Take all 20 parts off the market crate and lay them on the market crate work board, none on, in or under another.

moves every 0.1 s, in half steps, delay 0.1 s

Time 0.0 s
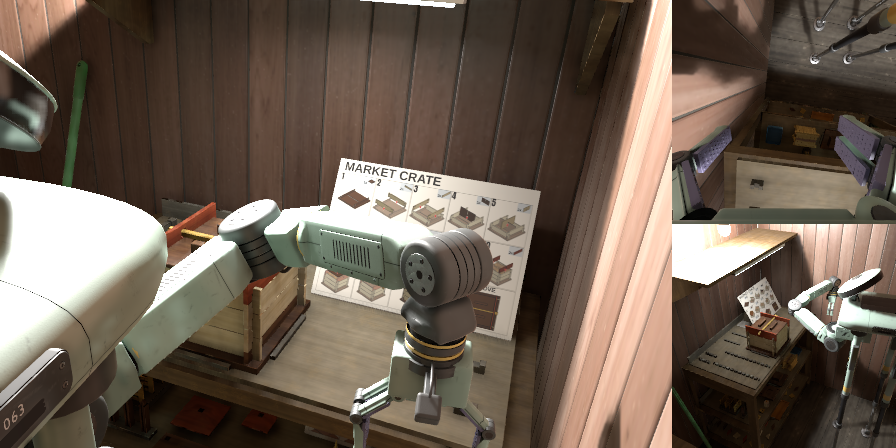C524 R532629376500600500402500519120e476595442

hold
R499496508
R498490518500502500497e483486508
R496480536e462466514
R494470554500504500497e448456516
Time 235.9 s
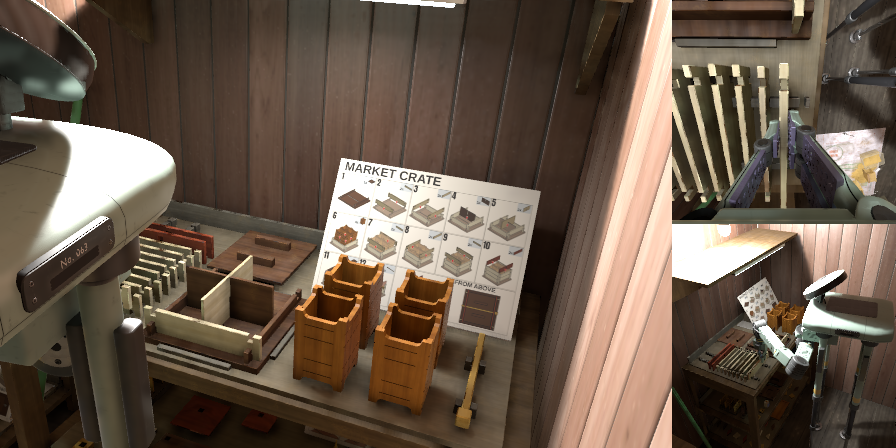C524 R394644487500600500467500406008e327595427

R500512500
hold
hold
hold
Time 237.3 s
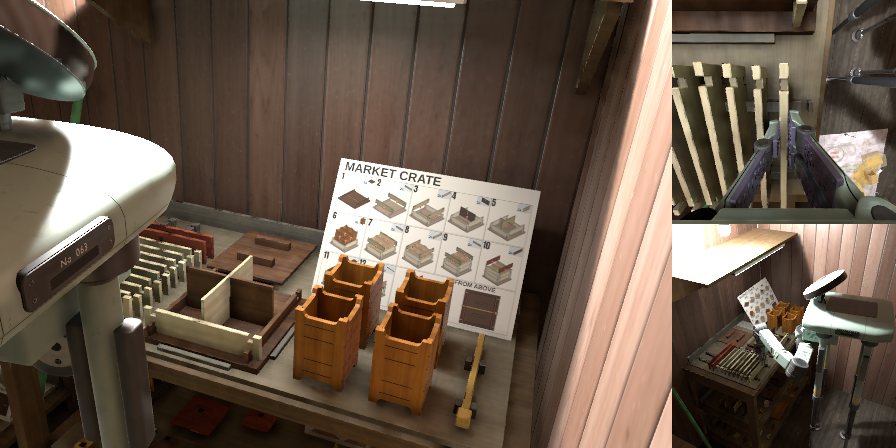C524 R394649487500600500467500406008e326598427

R500510500
R500506500
hold
hold
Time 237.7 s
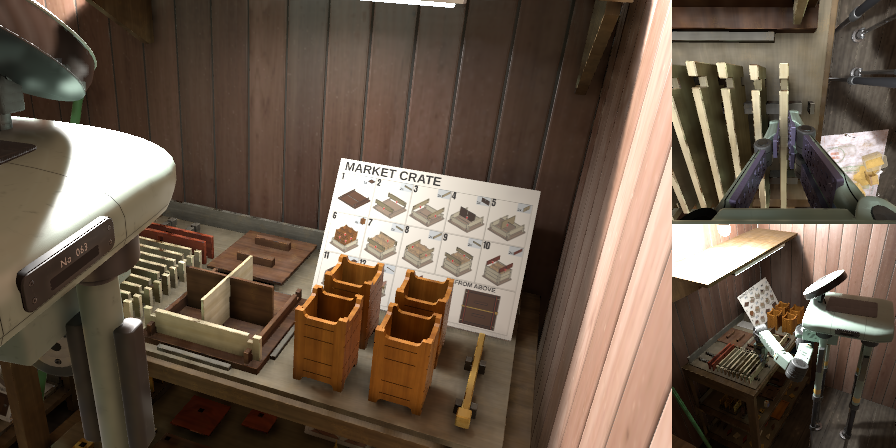C524 R394651487500600500467500406008e326599427

R500500500500500500514
R500500500500500500509
hold
hold
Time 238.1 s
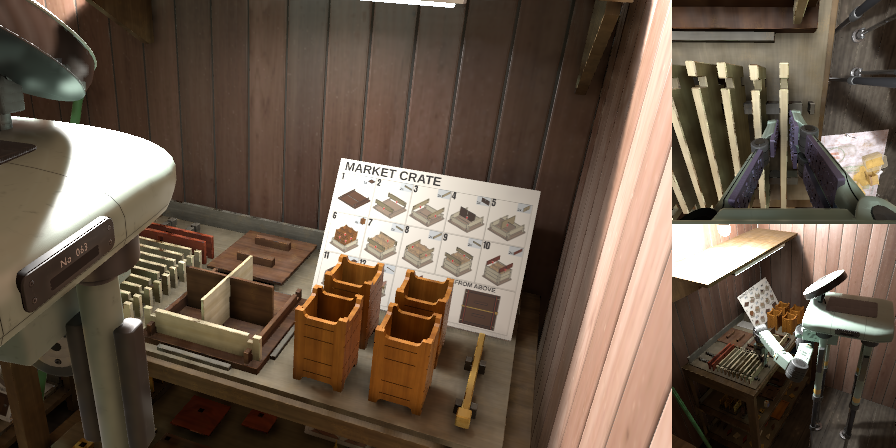C524 R394651487500600500467500406017e326599427

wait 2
R500494500
R500486500
R500474500
R502464498500500500504
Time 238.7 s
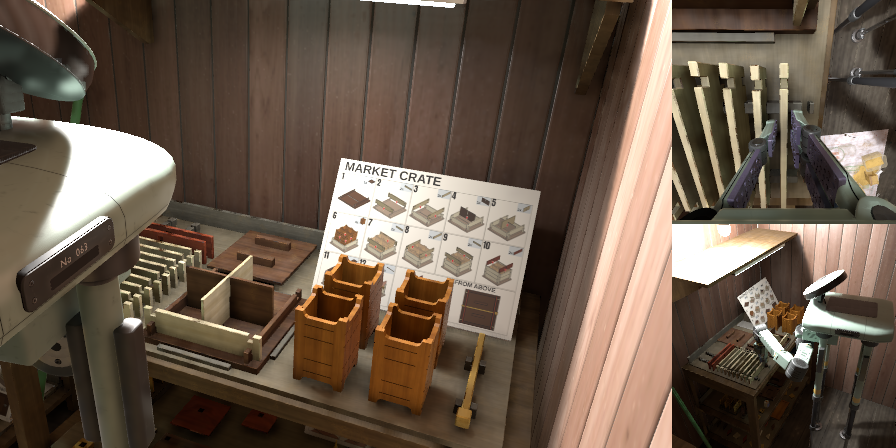C524 R394650487500600500467500406017e326598427

R513452493
R525448489
R542446483
R557448477e523446525
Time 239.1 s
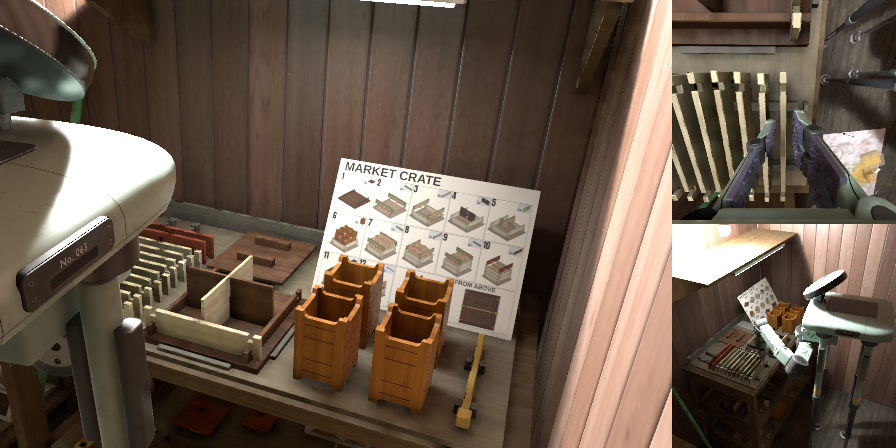C524 R397641486500600501466501406021e328593428

R568454472
R576460469e526460553
R585470466498500500500e526484584
R589480464e532494602
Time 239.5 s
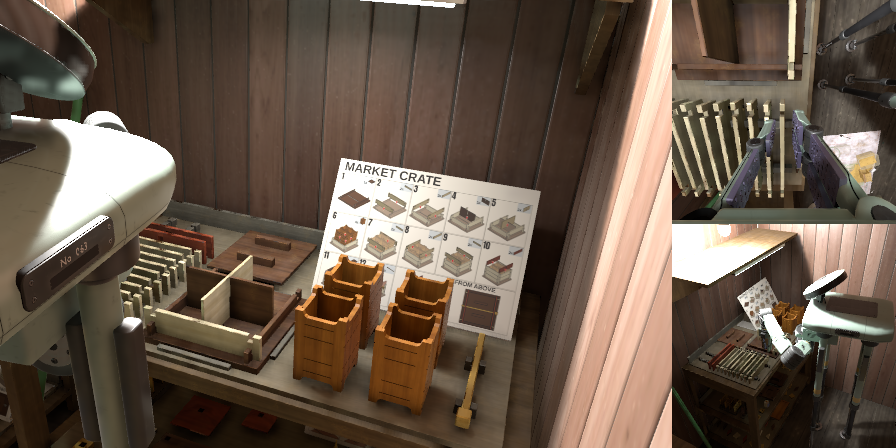C524 R410630480500600501467501406021e333583435

R589492464e541492599
R591496462e552488603
R593502461e564488606
R593504461e579494616
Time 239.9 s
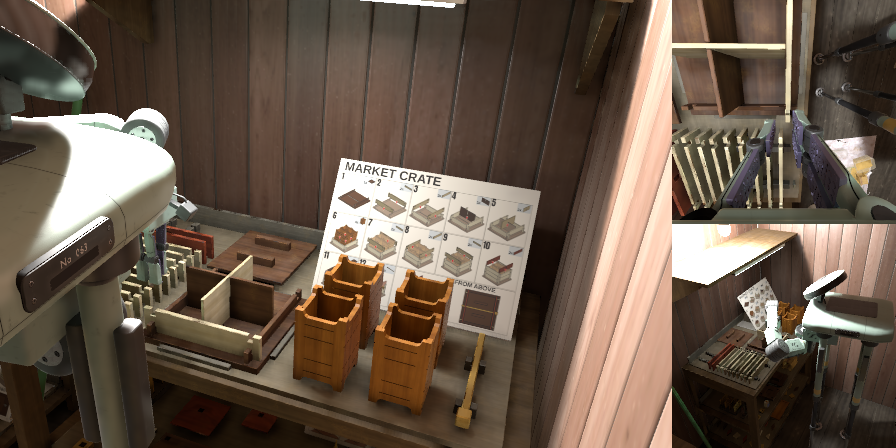C524 R429627473499600500467500406021e341580456

R593504463e592502622
R593502463e607510619
R582506467e605516599
R572512470e597520580
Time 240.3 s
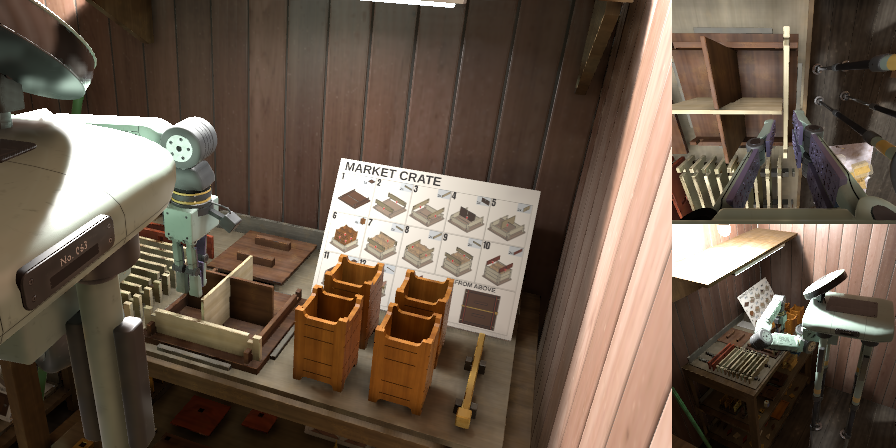C524 R448628465499600500467500406021e360579480

R551520480e571516551
R532528486e546522538
R515534494e528534534
R504538496e513534524
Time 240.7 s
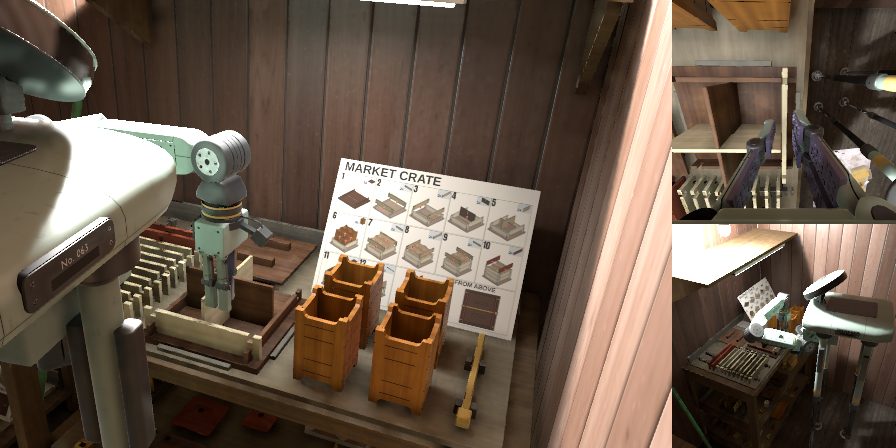C524 R459632461499600500467500406021e377582493

R500534500
R498528500
R500520500
R500514500
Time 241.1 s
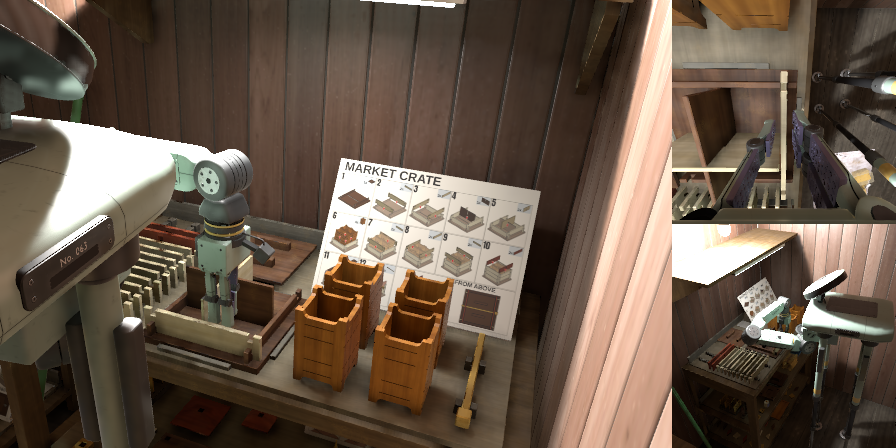C524 R460639460500600500467500406021e378587497

hold
R500502500
hold
hold
R500504500
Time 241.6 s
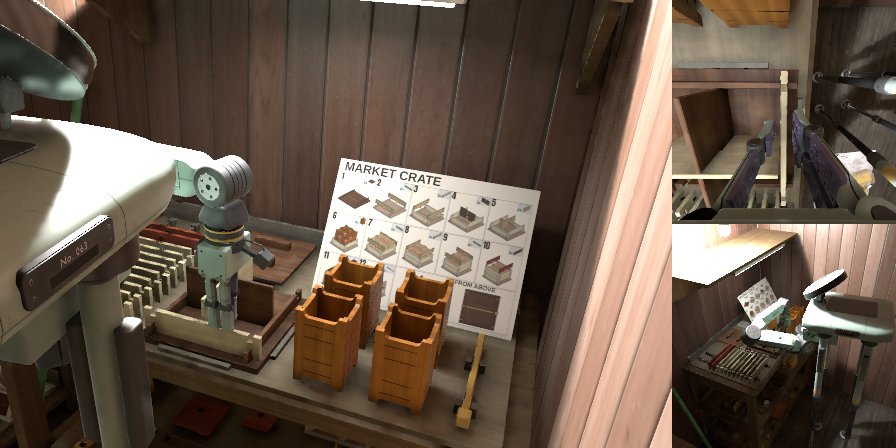C524 R460641460500600500467500406021e378588497

R500510500
R500516500
R500520500
R500522500
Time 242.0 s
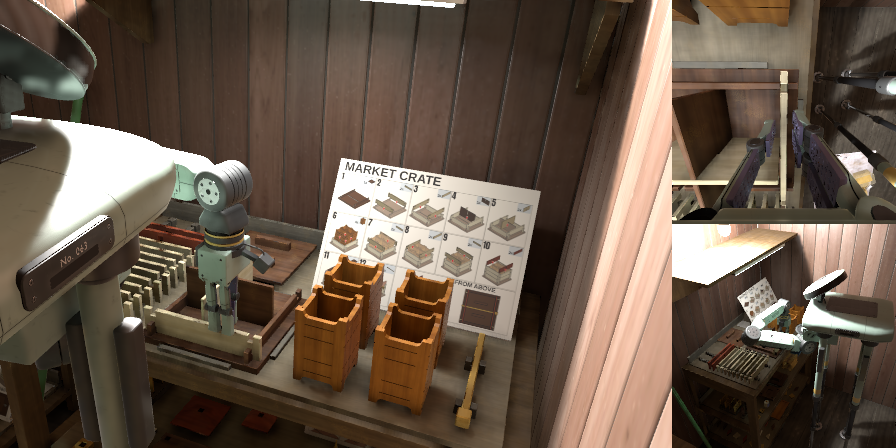C524 R460643460500600500467500406021e378589497

R500524500
R500520500
R500514500
R500506500
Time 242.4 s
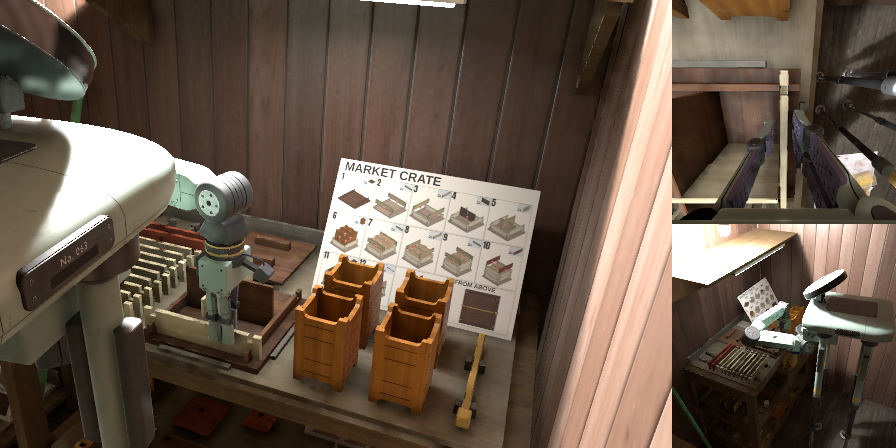C524 R460647460500600500467500406021e378590498

hold
hold
R500500500500500500478
hold
hold
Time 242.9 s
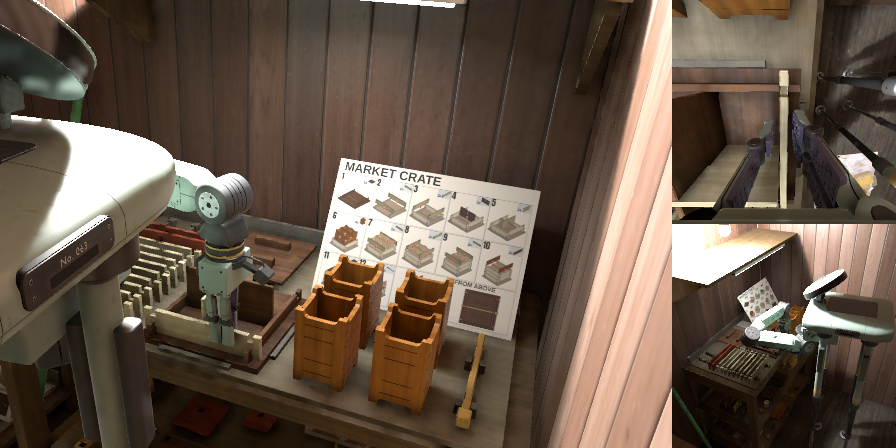C524 R460648460500600500467500406020e378590498

hold
hold
hold
hold
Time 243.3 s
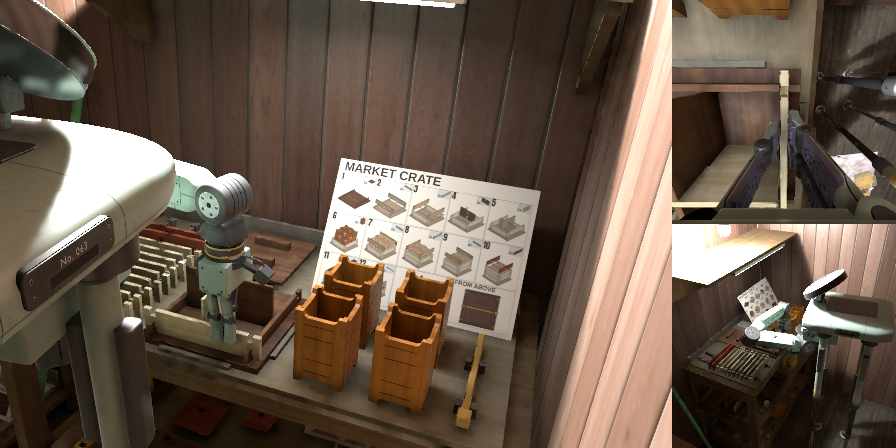C524 R460648460500600500467500406009e378591498

hold
hold
hold
R500496500
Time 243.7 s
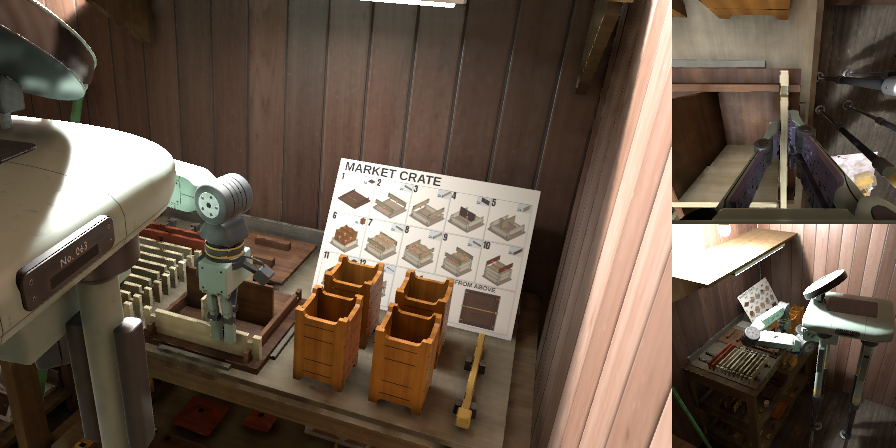C524 R460648460500600500467500406008e378591498

R500492500
R500488500
R500486500
R500482500
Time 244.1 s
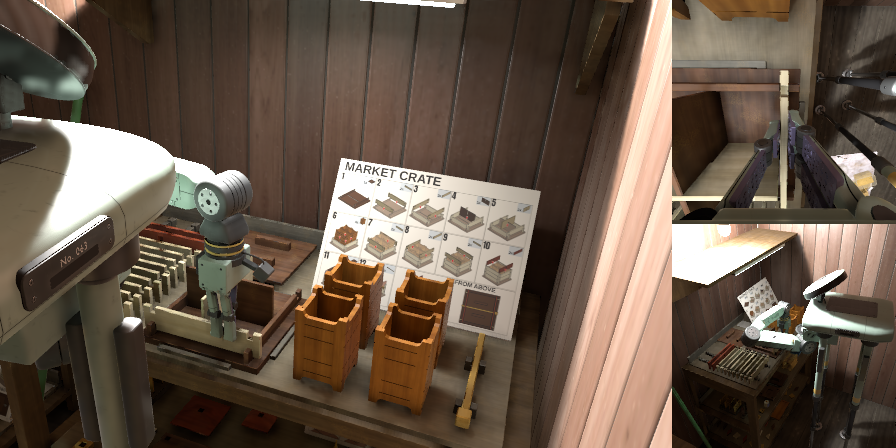C524 R460646460500600500467500406008e378590498

R500482502
R500482500
R500484500
R500486500
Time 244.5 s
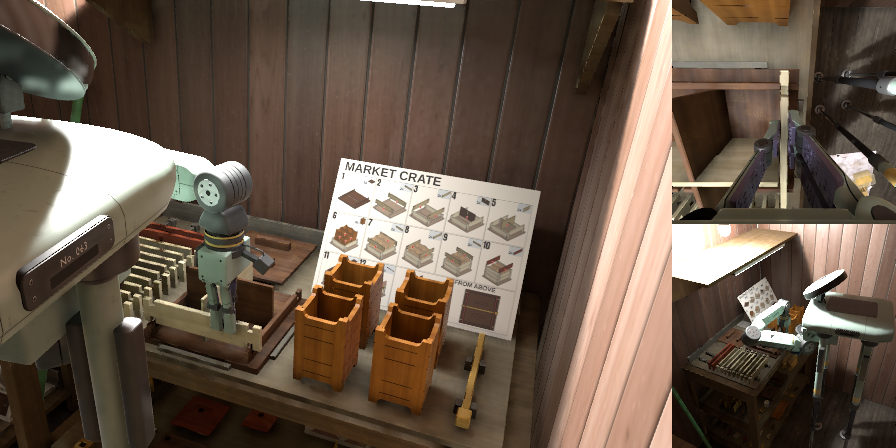C524 R460643460500600500467500406008e378589497

R500490502
hold
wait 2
R500498498
R500492498
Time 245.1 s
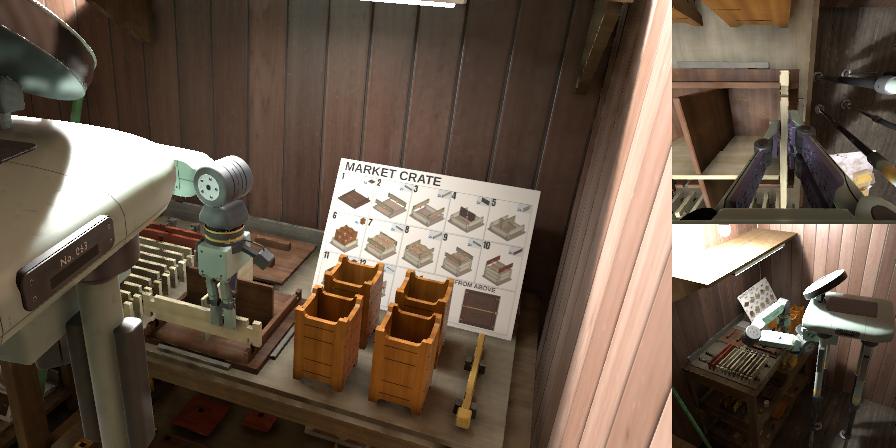C524 R460641460500600500467500406008e378588497

R500482496
R498472496
R499462494
R496454496
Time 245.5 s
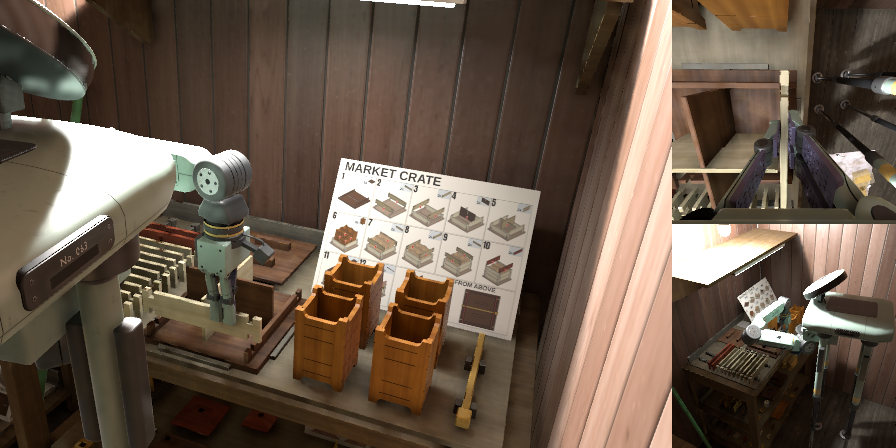C524 R460637460500600500467500406008e378587496

R486452498
R471456503
R450470512
R433482520
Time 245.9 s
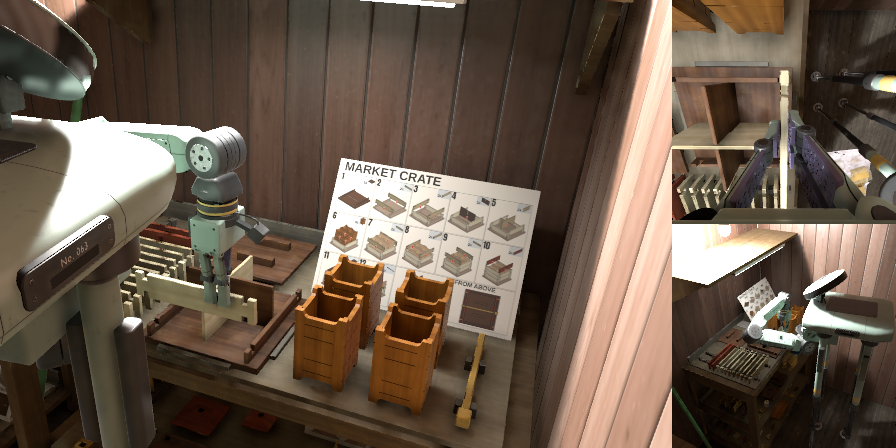C524 R457628459500600500467500406008e376585494

R418492527e410540459
R410498532e390522425
R403500533e380508393
R401500533e384502375
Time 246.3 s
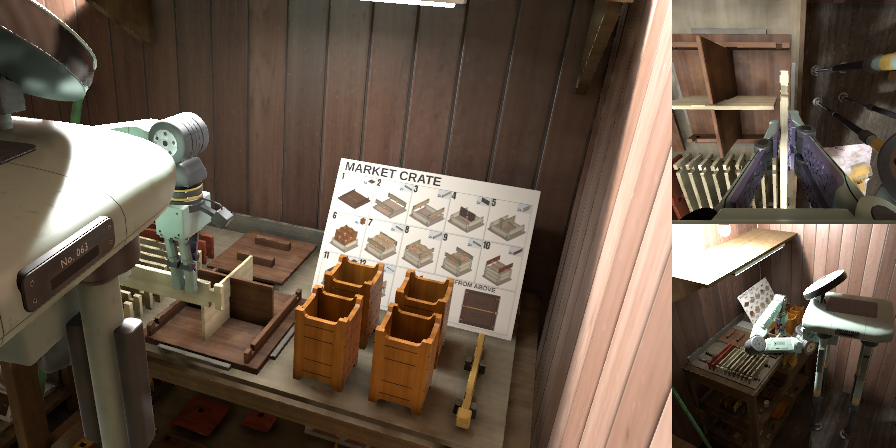C524 R438626465501600500467500406008e350593478

R403502533e403504370
R403504535e416504361
R401506535e432502357
R401508533e450498361
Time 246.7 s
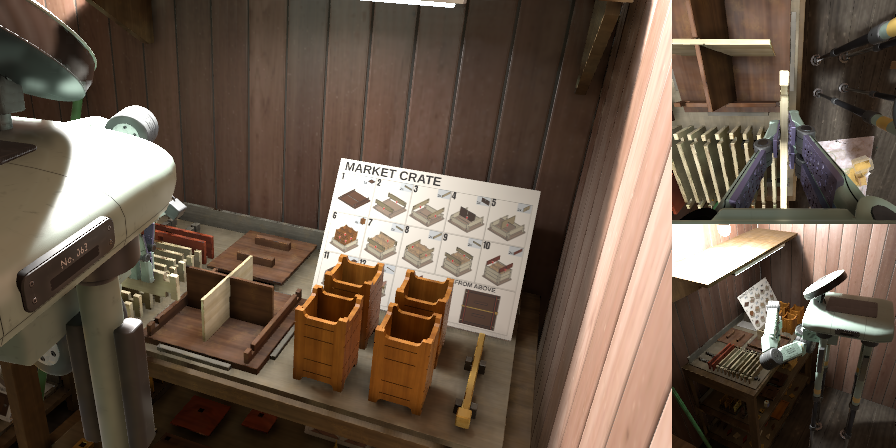C524 R420626471501600499466500406008e336594458

R406516529e465492367
R414526528e480486377
R431540522e491490404
R450550516e491514443
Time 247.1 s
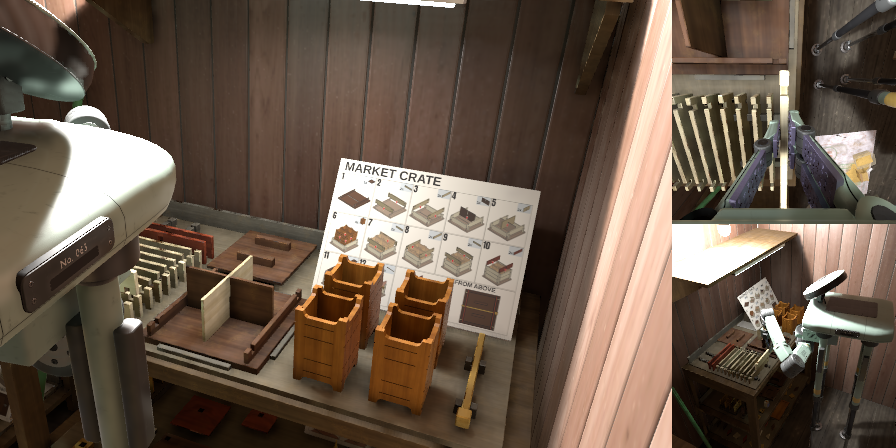C524 R401629477501600499466499406008e328593430

R473554511e489528475
R487552507e489530491
R496544502e493522495
R500530500e494514497
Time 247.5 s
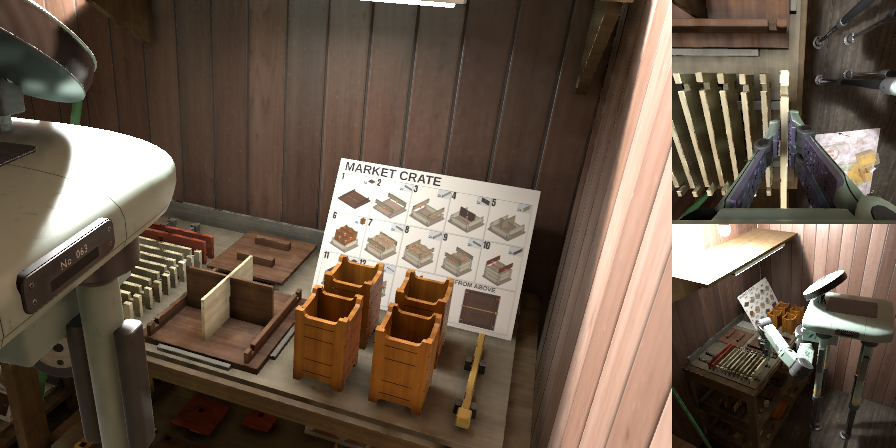C524 R393640480500600499467499406008e326598422

R500520500
R500510500
hold
R500502500
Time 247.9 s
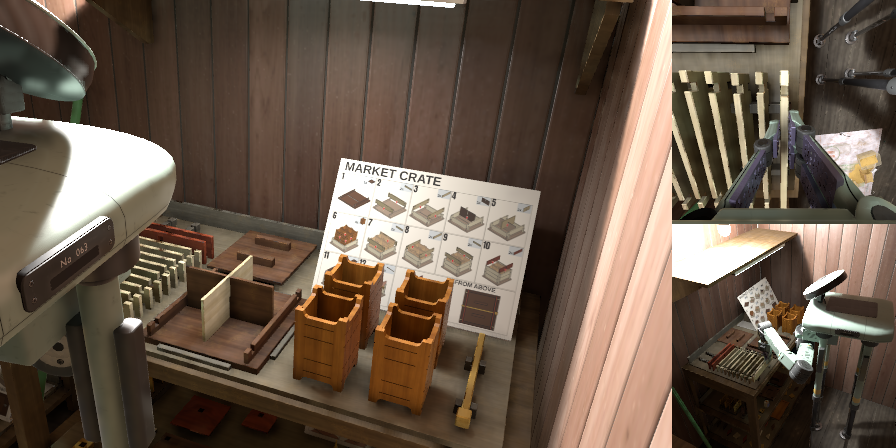C524 R393645480500600500467500406008e325600422

hold
hold
hold
R500502500
R500504500
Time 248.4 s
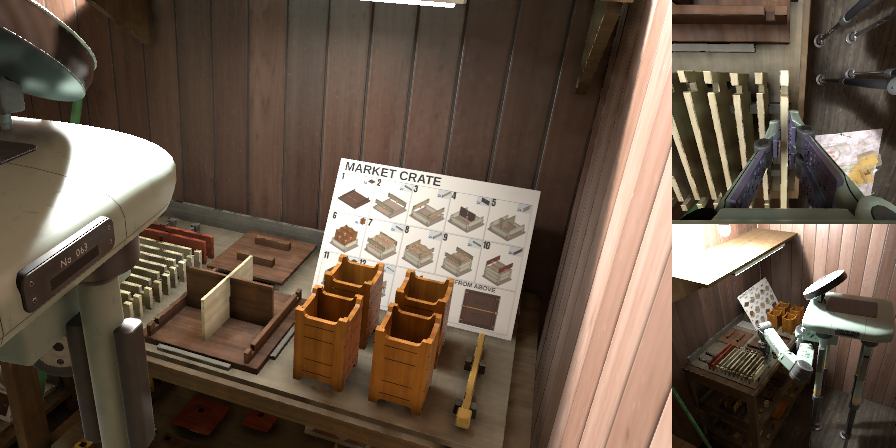C524 R393645480500600500467500406008e325600422

R500506500
R500508500
R500510500
R500510500
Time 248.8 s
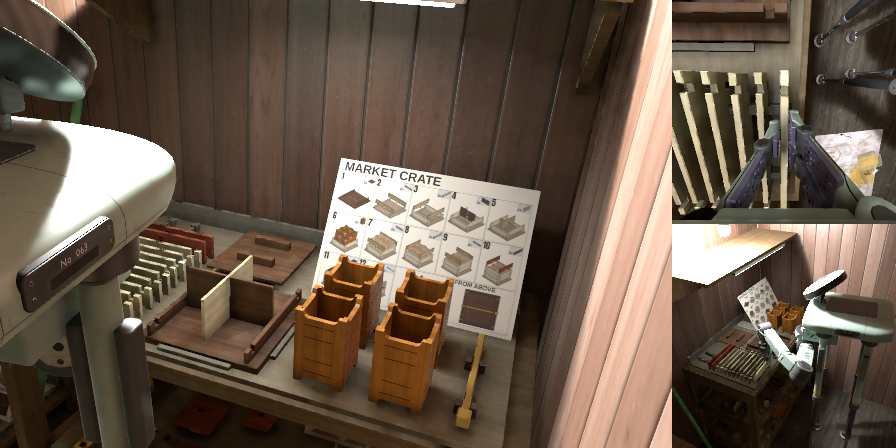C524 R393647480500600500467500406008e325601422

R500510500
R500510500
R500512500
R500510500
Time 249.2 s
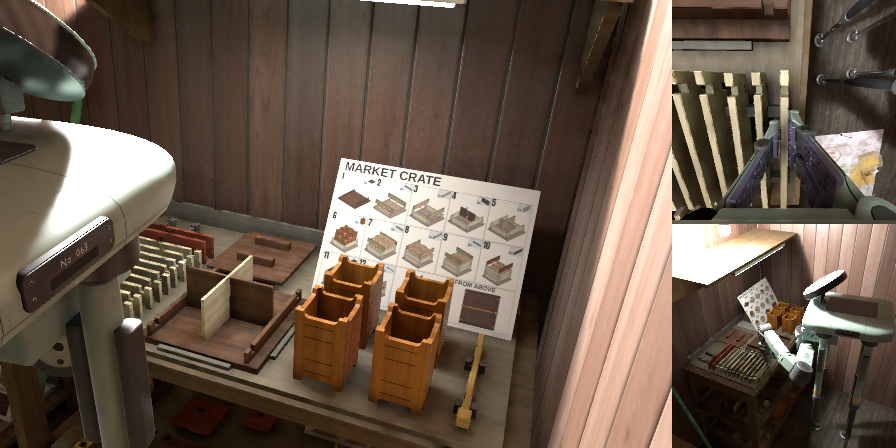C524 R393649480500600500466500406008e325602422

R500506500
hold
hold
R500500500500500500515
R500500500500500500509
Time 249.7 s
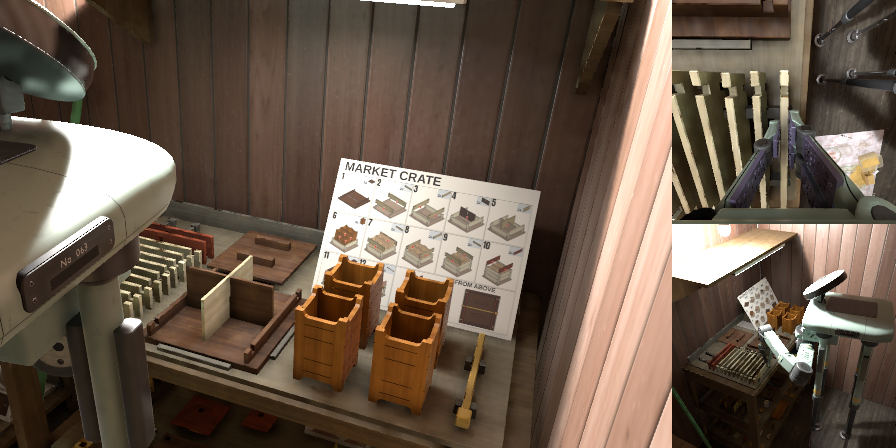C524 R393650480500600500467500406008e325603422

hold
hold
hold
hold
R500494500
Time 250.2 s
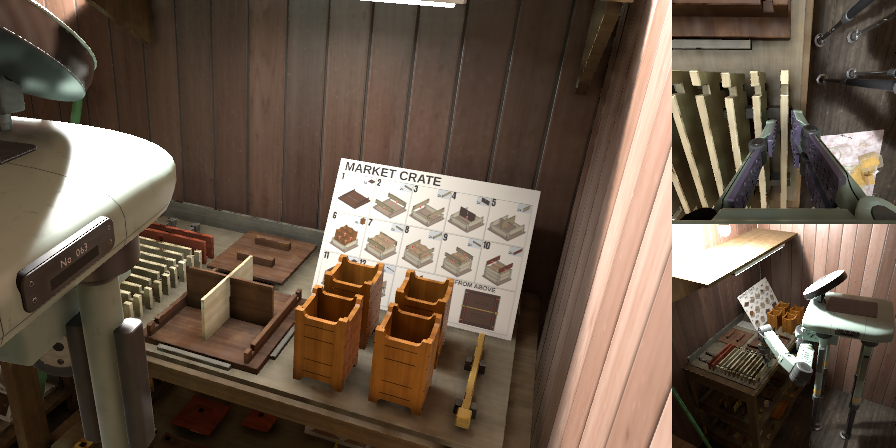C524 R393650480500600500467500406017e325603422

R500486500
R502474500
R504462500500502500500
R510454503500508500500
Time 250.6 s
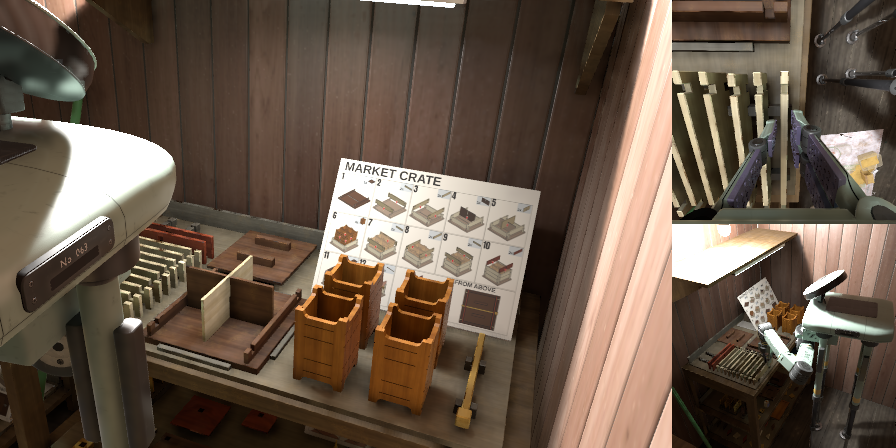C524 R394646480500600500466500406017e325602422

R519450506500514500504
R531452510500520500500
R541456511500528500500
R547462512500532500500e517470558
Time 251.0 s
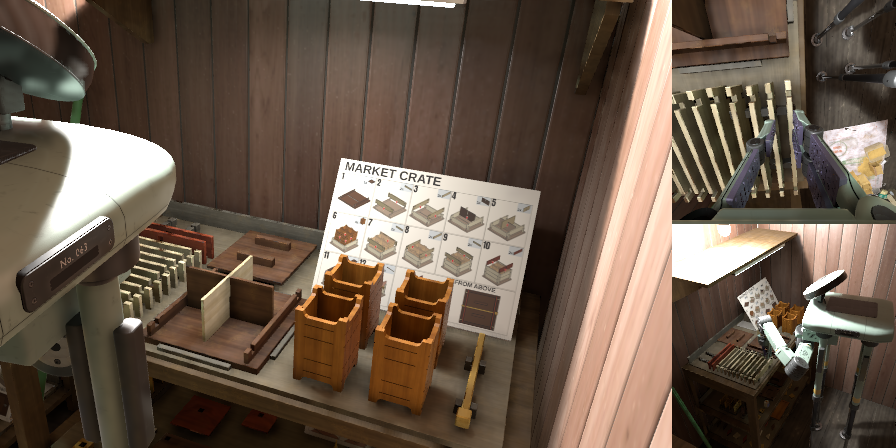C524 R398636481500600500456500410021e327596428

R551462512500534500500e521468563
R553466512500536498500e523474565
R551474512500536498500e524482565
R551482512500536500503e527486564
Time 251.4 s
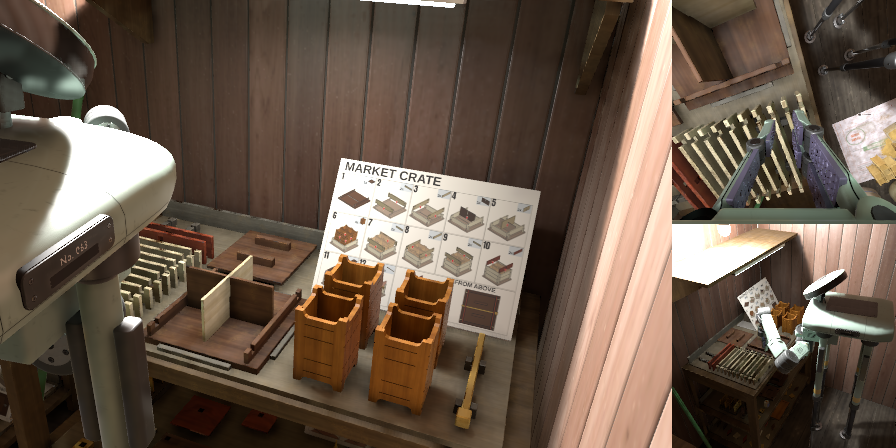C524 R409629484500600501435500424021e331590441

R551490510500534500503
R553494510500536500497
R553498512500536498500
R551498512500536498500
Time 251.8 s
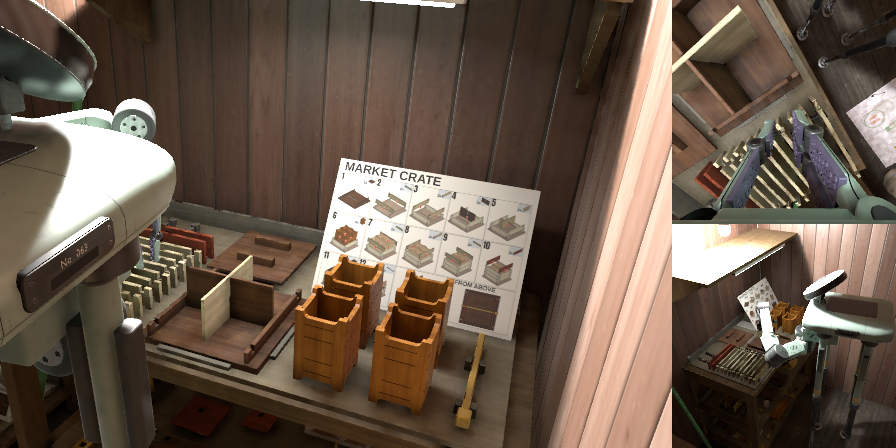C524 R420627486499600500417500444020e337587454

R551498512500536500500
R551498510500536500500
R551498510500534500500
R551496512500534498500e541494549
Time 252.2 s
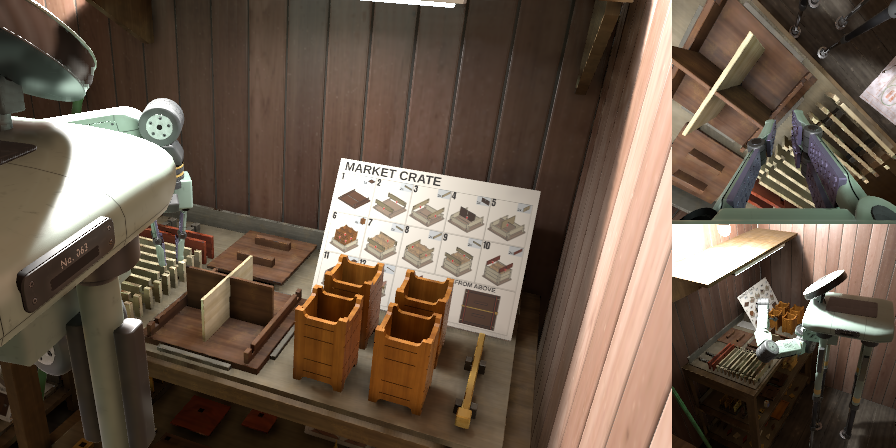C524 R431626488500600500406500467020e344587467

R551496512500536498500e541494545
R549496510500536500500
R549498510500534500500
R551496510502534498500
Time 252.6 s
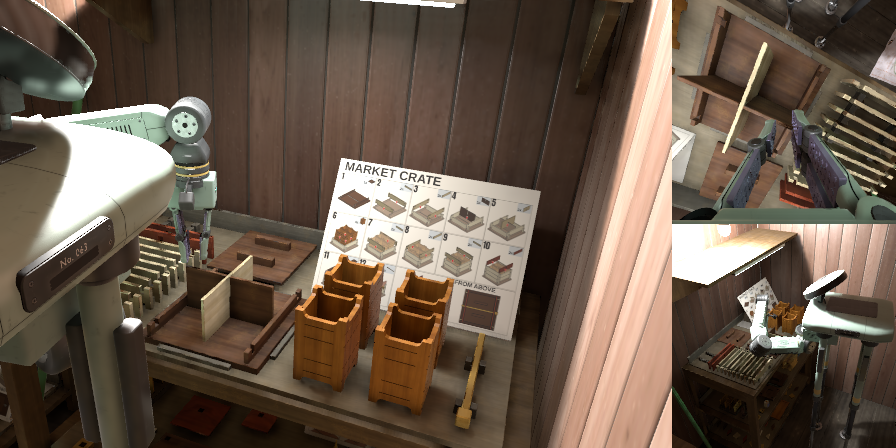C524 R442625491499600500400499492020e353586478

R551498510502536498500
R551498510500536500500
R549500512500534500500
R543504511500530500500
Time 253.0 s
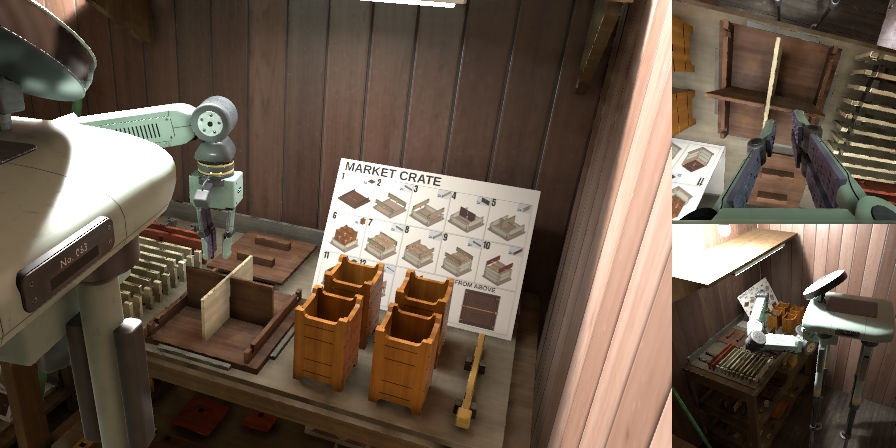C524 R453625493500600500402500518020e364586487

R535510508500524498500
R524516505500516498500
R514518502500510500500
R506516501
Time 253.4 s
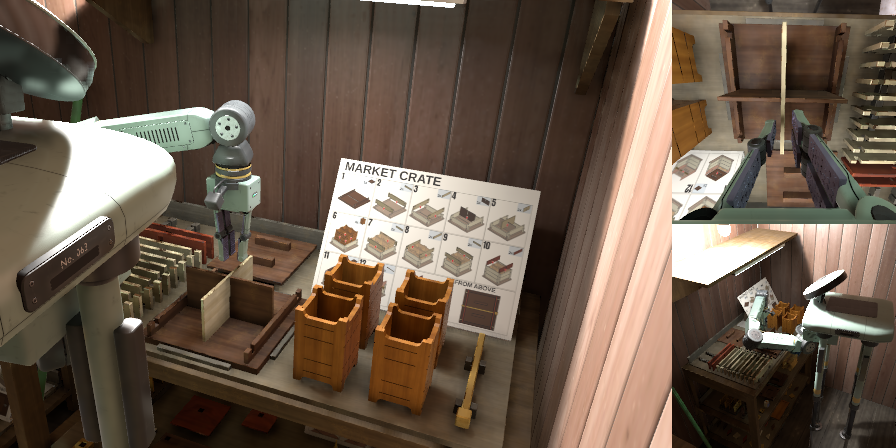C524 R459627494500600500406500533020e371588493

R502512500
hold
hold
R500500500
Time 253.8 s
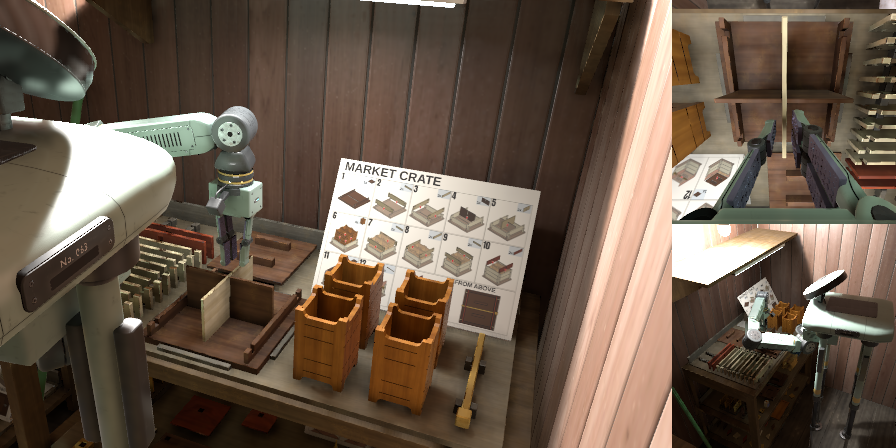C524 R460629494500600500406500534020e371589494

hold
R500502500
R500504500
R500508500
R500516500
R500522500500500500503
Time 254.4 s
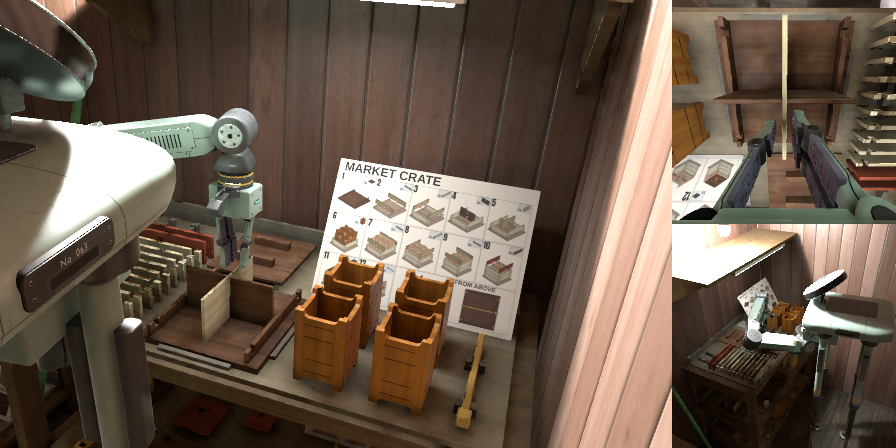C524 R460631494500600500406500534020e371590494

R498522500502500500503
R498522500502500498503
R500522500500500498496
R500522502500500500495
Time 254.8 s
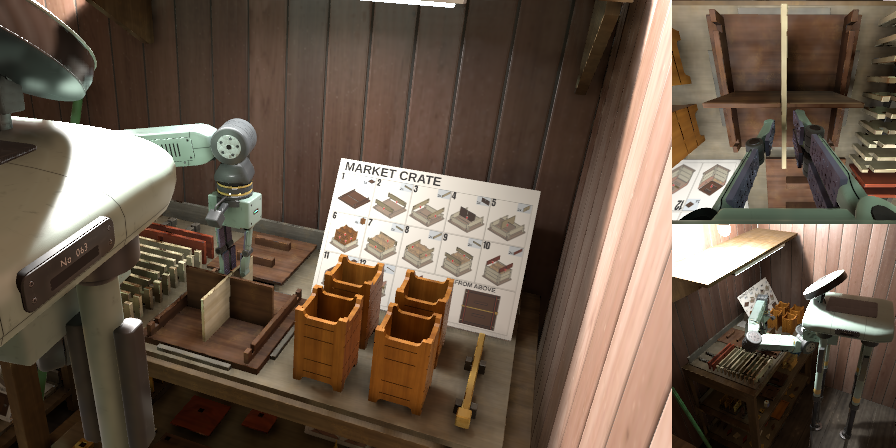C524 R459635494500600501406500534023e370592494

R500518502
R500512500
R500506500
hold
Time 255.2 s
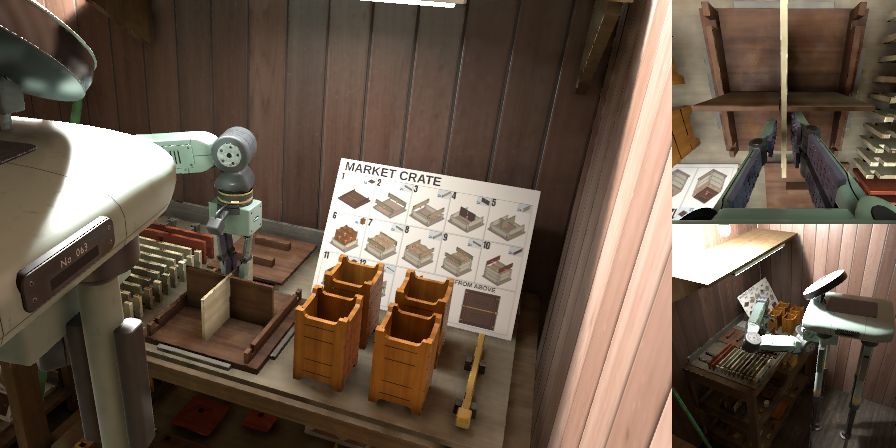C524 R459639494500600501406500534018e370594495

hold
hold
R500500500500500500482
hold
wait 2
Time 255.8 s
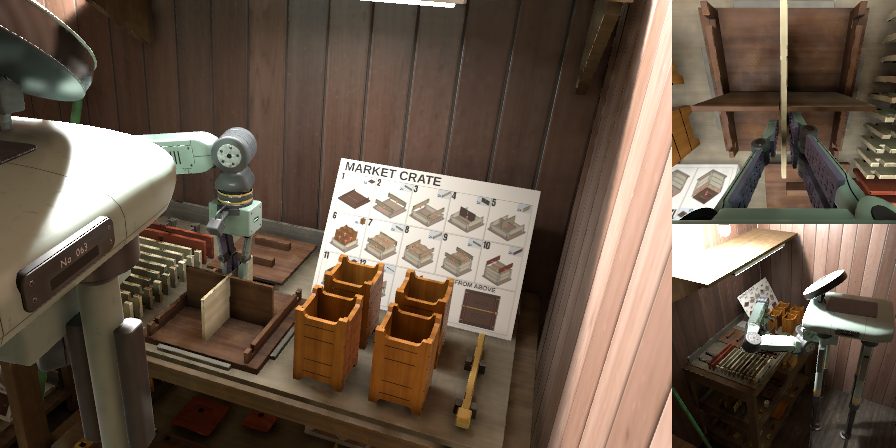C524 R459639494500600501406500534010e370594495

hold
hold
hold
hold
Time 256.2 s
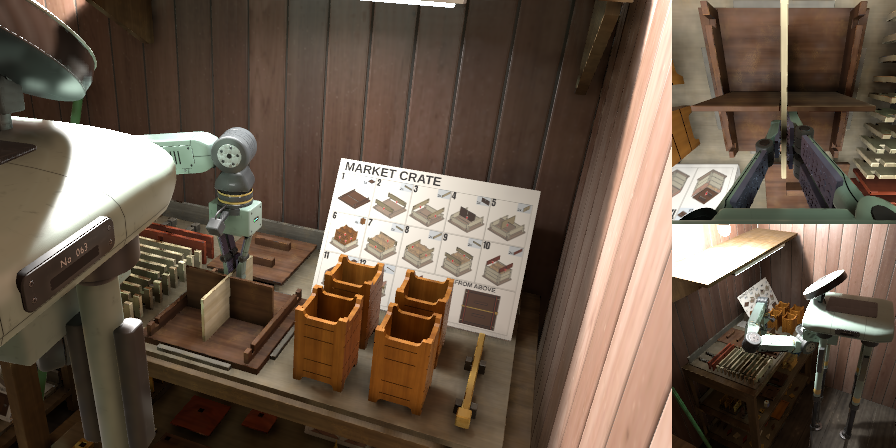C524 R459639494500600501406500534005e370594495

hold
hold
R500498500
R500496500
R500492500
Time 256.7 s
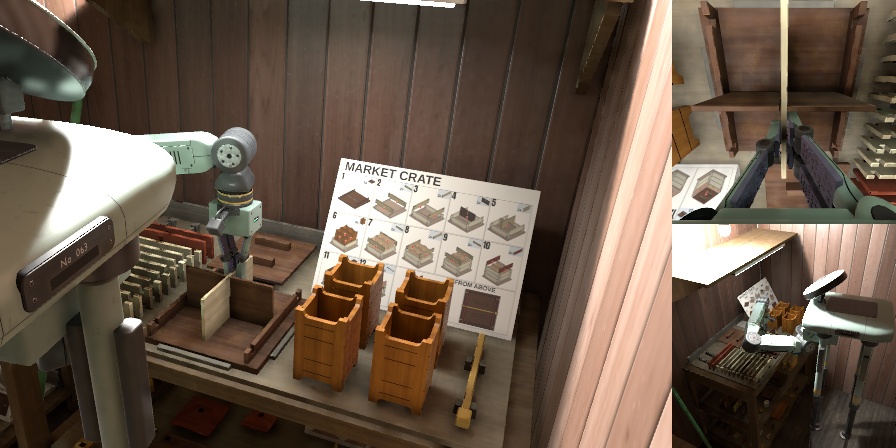C524 R459639494500600501406500534005e370594495

R500488498e498488496
R500486498
R500486500
R500488502
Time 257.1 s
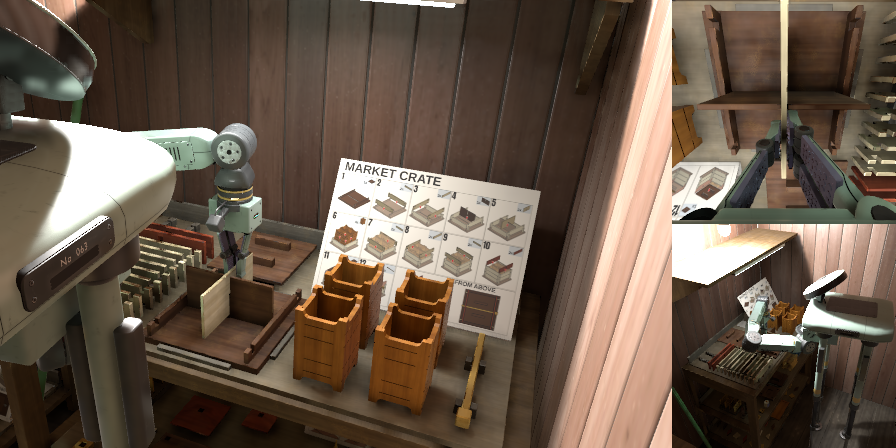C524 R459637494500600501406500534005e370592494

R500488502
R500488500
R500488500
R500490500498500500500
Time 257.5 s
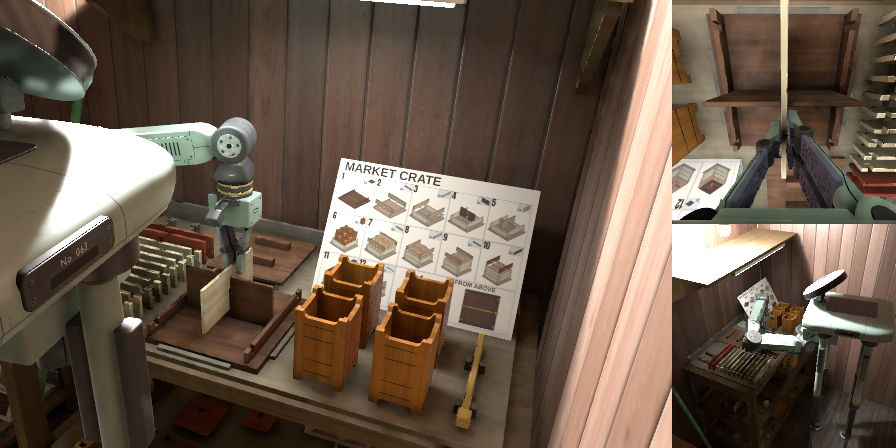C524 R459634494500600501406500534005e370591494

R500494500
R500496500
hold
hold
